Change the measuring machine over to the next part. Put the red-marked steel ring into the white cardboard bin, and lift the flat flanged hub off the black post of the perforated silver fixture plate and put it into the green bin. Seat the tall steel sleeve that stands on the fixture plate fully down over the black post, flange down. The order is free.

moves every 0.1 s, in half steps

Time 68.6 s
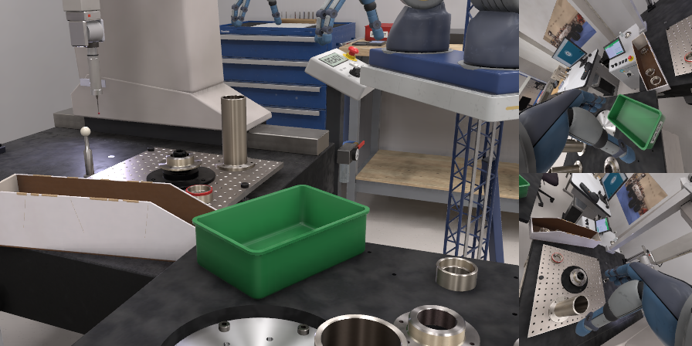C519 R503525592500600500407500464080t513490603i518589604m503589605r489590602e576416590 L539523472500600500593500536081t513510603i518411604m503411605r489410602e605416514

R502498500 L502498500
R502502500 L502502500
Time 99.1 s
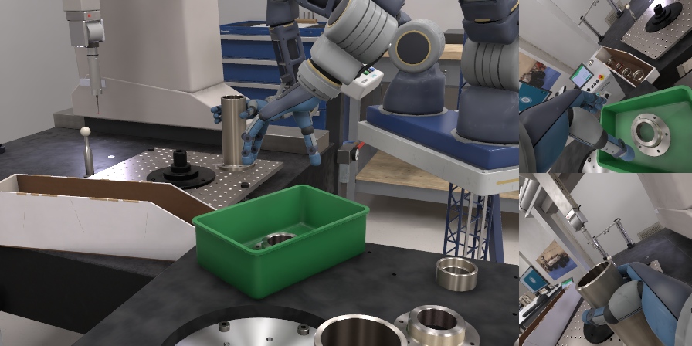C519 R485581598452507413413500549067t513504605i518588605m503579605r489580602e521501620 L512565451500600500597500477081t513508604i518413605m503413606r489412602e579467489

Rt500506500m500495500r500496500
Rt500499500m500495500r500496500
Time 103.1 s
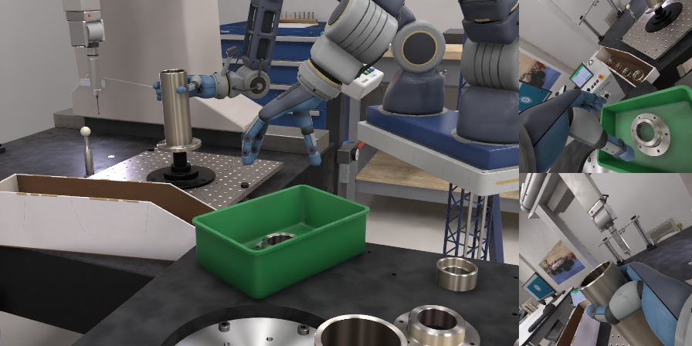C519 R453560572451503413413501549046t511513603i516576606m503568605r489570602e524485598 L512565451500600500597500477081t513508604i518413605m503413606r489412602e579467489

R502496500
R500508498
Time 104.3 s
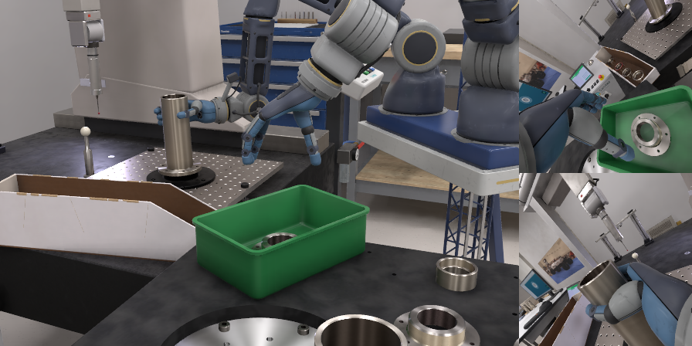C519 R453575571451503413413499549046t514513604i517575606m503567605r489570602e516498598 L513565451500600500597500477081t513508604i518413605m503413606r489412602e579467489

R502506500503500497500
hold
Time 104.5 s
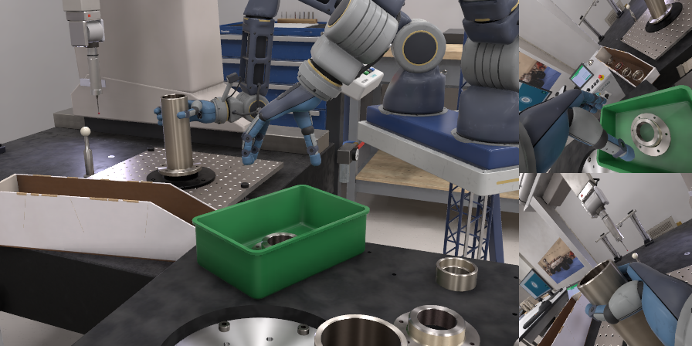C519 R453575571451504413413499549046t514513604i518575606m503567605r489570602e516498598 L512565451500600500597500477081t513508604i518413605m503413606r489412602e579467489

Rm500487497r499495499
R502494500502500498500
hold
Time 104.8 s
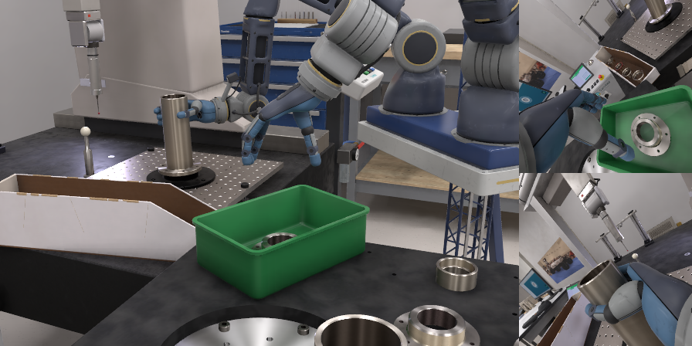C519 R453575571451504413413499549046t514513604i517575606m503567605r489570602e516497598 L512565451500600500597500477081t513508604i518413605m503413606r489412602e579467489

hold
hold
R502494500
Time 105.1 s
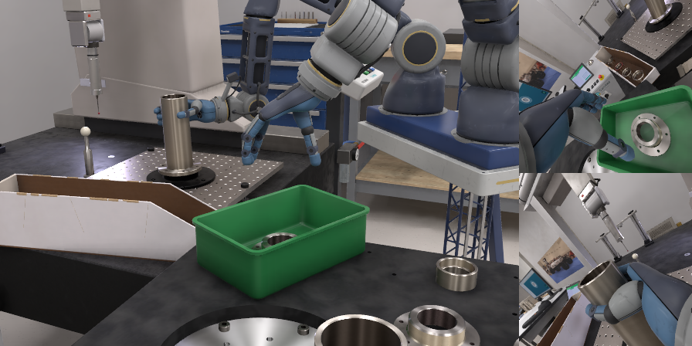C519 R453575571451504413413499549046t513513604i517575606m503567605r488570602e516497598 L512565451500600500597500477081t513508604i518413605m503413606r489412602e579467489

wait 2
R502494500502500500500
Rt504532492i501488501m501488497r501494500
R502498500500500500500t502516498i501494501m500494499r500497500
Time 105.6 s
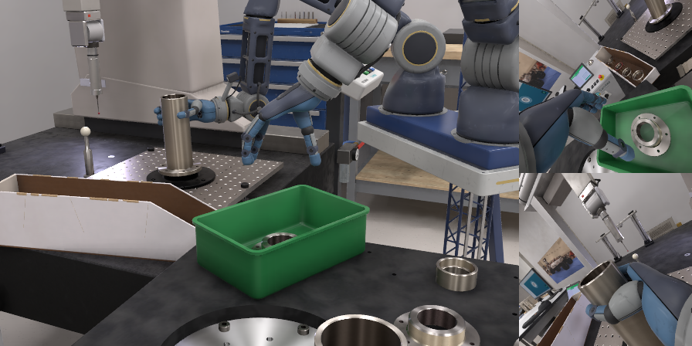C519 R453575571451504413413499549046t513513604i516576606m503567605r488570602e516497598 L512565451500600500597500477081t513508604i518413605m503413606r489412602e579467489

Rt500499500i501500500m500501500r500501500
Rt500498500i500502500m500502500r500503500
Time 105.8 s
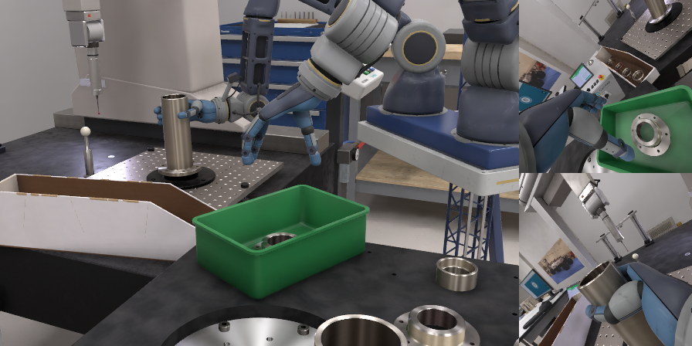C519 R453575571451503413413499549048t512511604i517576606m503568606r488570602e516498598 L512565451500600500597500477081t513508604i518413605m503413606r489412602e579467489

Rt501497500i500504500m500504500r500505500
Rt501487501i500507500m500514500r500511500
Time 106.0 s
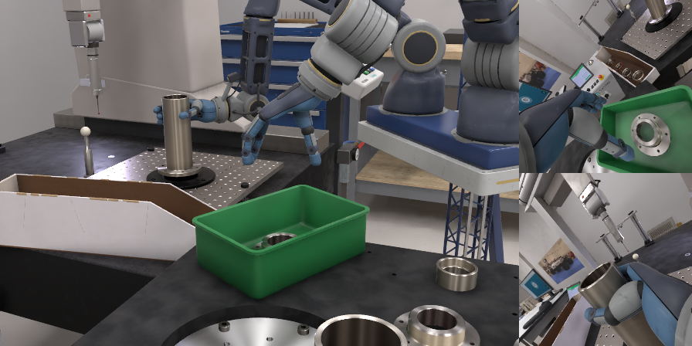C519 R453574571451503413413498549054t512507604i517579606m503570606r488573602e516497598 L513565451500600500597500477081t513508604i518413605m503413606r489412602e579467489

Rt502479499i500509499m500520500r501516500
Rt502479496i501507498
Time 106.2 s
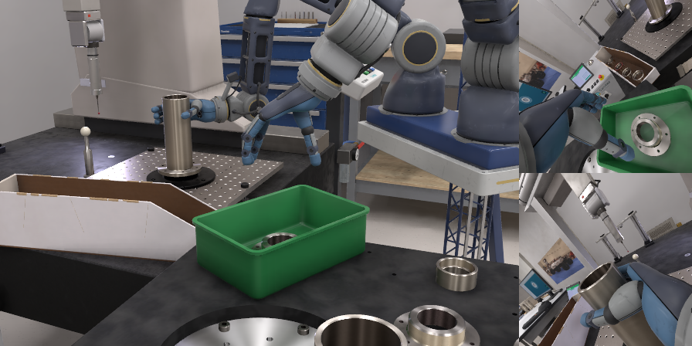C519 R453574571451504413413498549068t512500604i517583606m503577606r488579603e516497598 L512565451500600500597500477081t513508604i518413605m503413606r489412602e579467489

Rt501489497i501505498r501508499
Rt499499500i501505498
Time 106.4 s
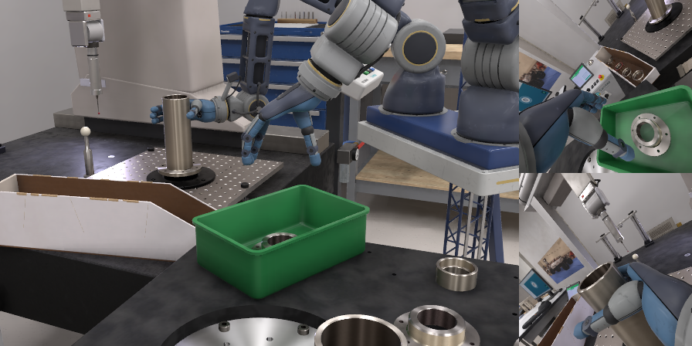C519 R453574571451504413413499549080t514485601i518586605m503589606r489588602e516497598 L512565451500600500597500477081t513508604i518413605m503413606r489412602e579467489

Rt499504502
Ri500505498
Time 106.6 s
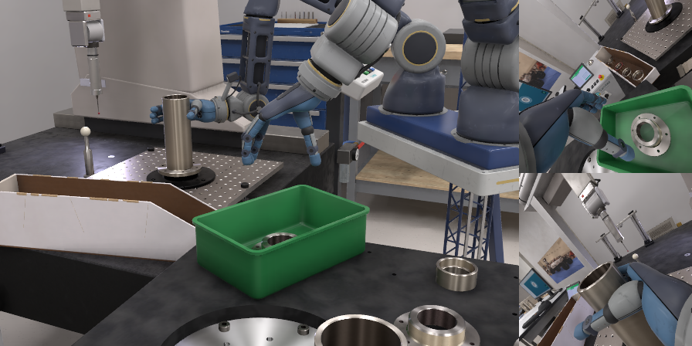C519 R453574571451504413413499549080t513487602i518588605m503589606r489590602e516497598 L512565451500600500597500477081t513508604i518413605m503413606r489412602e579467489

Ri500505498
R502492500498500498500
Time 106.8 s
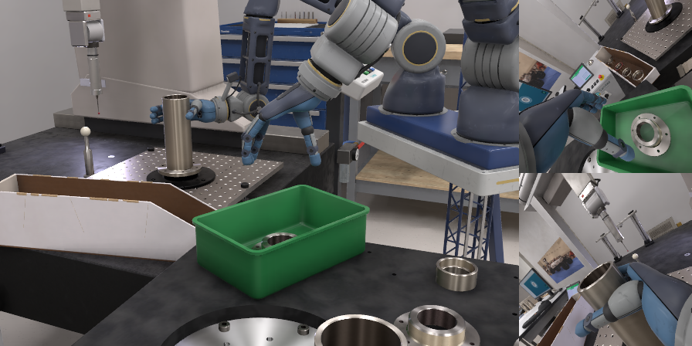C519 R453575571451504413413499549080t513489603i518589604m503589606r489590602e516497598 L512565451500600500597500477081t513508604i518413605m503413606r489412602e579467489

R502480500i500502499
R502452500498500500500i500499500m501500500
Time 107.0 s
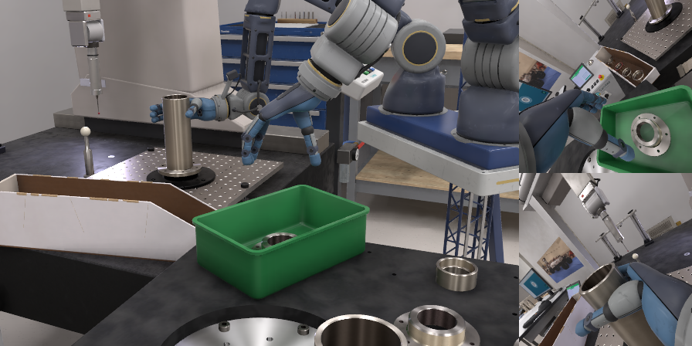C519 R453573571451504413413500549080t513489603i518590604m503589606r489590602e517495598 L512565451500600500597500477081t513508604i518413605m503413606r489412602e579467489

R500418500
R500400502
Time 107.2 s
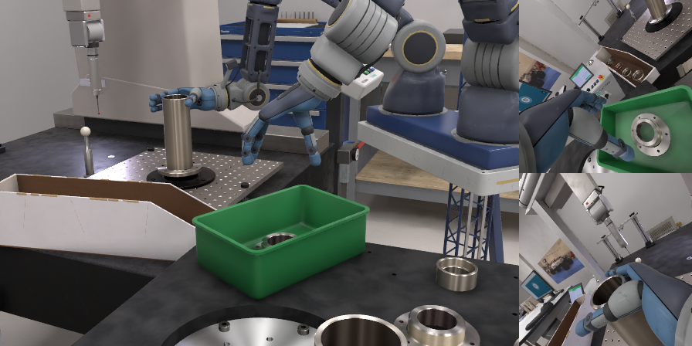C519 R453564571451503413413500549080t513489603i518587605m503589606r489590602e521488597 L512565451500600500597500477081t513508604i518413605m503413606r489412602e579467489

R502398502
R502416500
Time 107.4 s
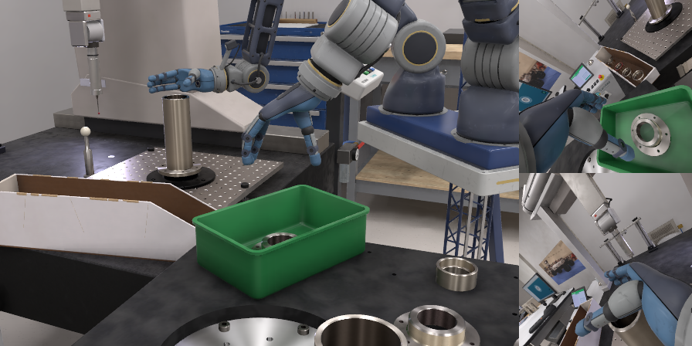C519 R453553571451503413413500549080t513489603i518586605m504589606r489590602e528480596 L512565451500600500597500477081t513508604i518413605m503413606r489412602e579467489

R500440500
R502464500
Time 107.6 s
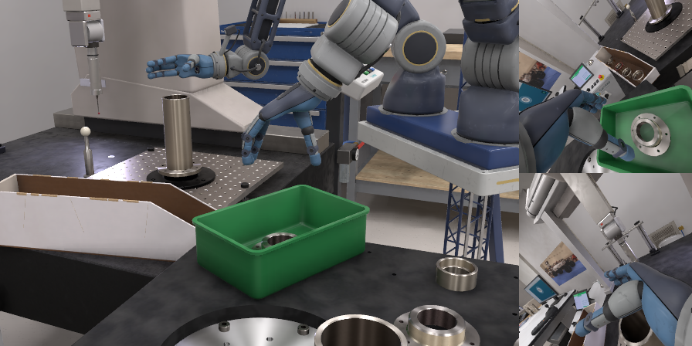C519 R452547571451504413413500549080t513489603i518586605m504589606r489590602e532475595 L512565451500600500597500477081t513508604i518413605m503413606r489412602e579467489

hold
R502496500
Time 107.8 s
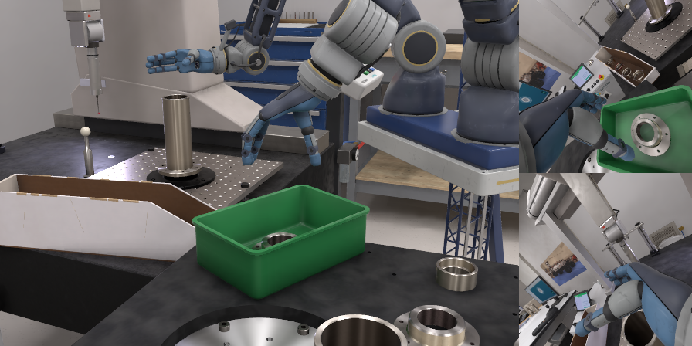C519 R452545571451504413413500549080t513489603i518586605m504589606r489590602e534474595 L512565451500600500597500477081t513508604i518413605m503413606r489412602e579467489

hold
hold
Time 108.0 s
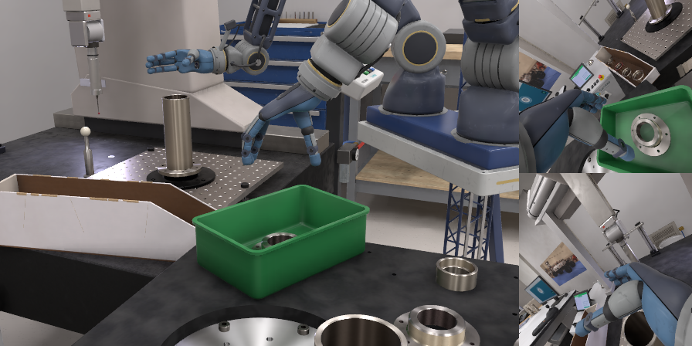C519 R452545571451504413413500549080t513489603i518586605m504589606r489590602e534474595 L512565451500600500597500477081t513508604i518413605m503413606r489412602e579467489

hold
hold
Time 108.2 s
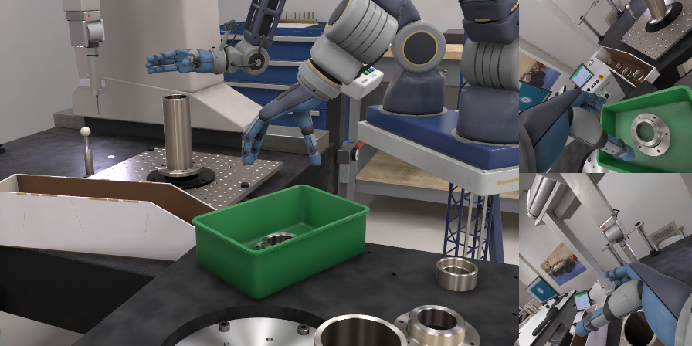C519 R452545571451503413413500549080t513489603i518586605m504589606r489590602e534474595 L512565451500600500597500477081t513508604i518413605m503413606r489412602e579467489

hold
hold
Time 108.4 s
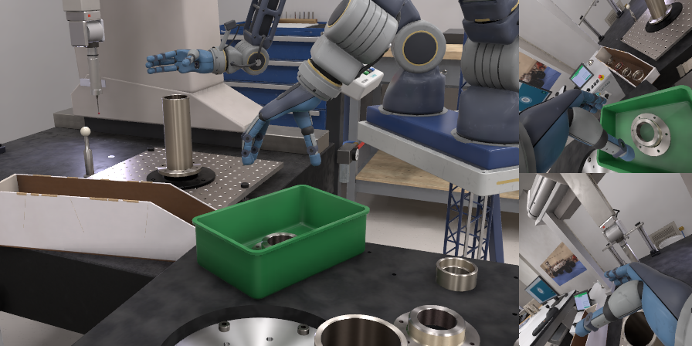C519 R452545571451503413413500549080t513489603i518586605m504589606r489590602e534474595 L512565451500600500597500477081t513508604i518413605m503413606r489412602e579467489

hold
hold
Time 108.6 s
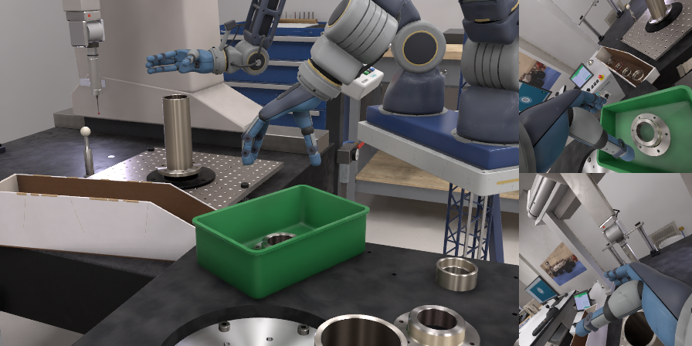C519 R452545571451503413413500549080t513489603i518586605m504589606r489590602e534474595 L512565451500600500597500477081t513508604i518413605m503413606r489412602e579467489

done
